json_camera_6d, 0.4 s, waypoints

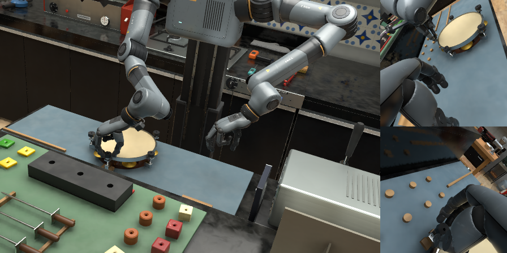R -266 86 1299, -14 87 47, -99 -13 -5, 21, tips 16 29 123, 25 64 125, 6 68 125, -14 43 57. L 108 65 1322, -13 87 48, 98 4 20, 55, tips 16 -11 123, 27 -83 125, 6 -83 125, -13 -40 66. Base. Camera 815, 14 -87 -48
{"right": {"position": [-0.266, 0.086, 1.299], "rotation": [-0.022, 0.474, -0.880, -0.991, -0.130, -0.045], "gripper": 0.021, "thumb": [0.016, 0.029, 0.123], "index": [0.025, 0.064, 0.125], "middle": [0.006, 0.068, 0.125], "ring": [-0.014, 0.043, 0.057]}, "left": {"position": [0.108, 0.065, 1.322], "rotation": [-0.153, -0.499, 0.853, 0.979, 0.040, 0.199], "gripper": 0.055, "thumb": [0.016, -0.011, 0.123], "index": [0.027, -0.083, 0.125], "middle": [0.006, -0.083, 0.125], "ring": [-0.013, -0.040, 0.066]}, "base": [0.000, 0.000, 0.000]}

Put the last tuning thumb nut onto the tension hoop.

{"right": {"position": [-0.266, 0.085, 1.301], "rotation": [0.693, 0.431, -0.578, -0.709, 0.261, -0.656], "gripper": 0.029, "thumb": [0.016, 0.025, 0.123], "index": [0.025, 0.069, 0.125], "middle": [0.006, 0.071, 0.124], "ring": [-0.013, 0.043, 0.057]}, "left": {"position": [0.106, 0.064, 1.322], "rotation": [-0.153, -0.498, 0.853, 0.979, 0.040, 0.199], "gripper": 0.055, "thumb": [0.017, -0.011, 0.123], "index": [0.027, -0.083, 0.125], "middle": [0.006, -0.083, 0.125], "ring": [-0.013, -0.041, 0.066]}, "base": [0.000, 0.000, 0.000]}
